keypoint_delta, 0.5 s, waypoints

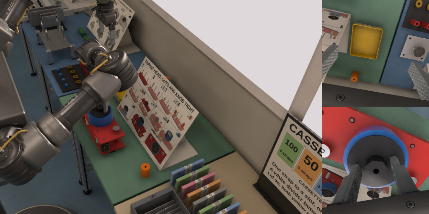R -201 910 1006, 0 100 0, -91 -1 41, 45. L -195 718 1266, 0 100 0, -49 0 87, 110. Camera 1064, 4 66 75, 100 -6 0

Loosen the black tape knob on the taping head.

R500500501459500534541501463 L500500500
